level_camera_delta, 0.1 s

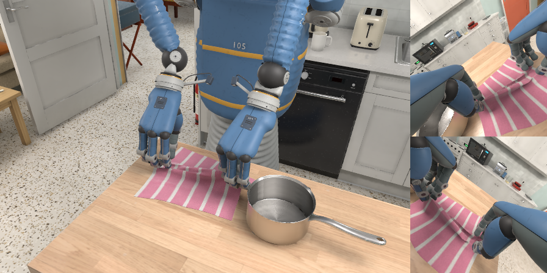R -117 689 885, 0 100 0, -34 0 -94, 20, tips 26 52 198, 37 98 200, 7 99 199, -22 99 194. L 88 672 773, 0 100 1, 55 -1 83, 0, tips 25 -62 198, 36 -84 201, 8 -81 198, -22 -81 194. Camera 737, 0 57 82, 100 -1 0

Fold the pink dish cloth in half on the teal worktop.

R500509501500500500501t500500500i500500500m500500500r500500500 L500500500t505466486i499522491m500507497r500499500
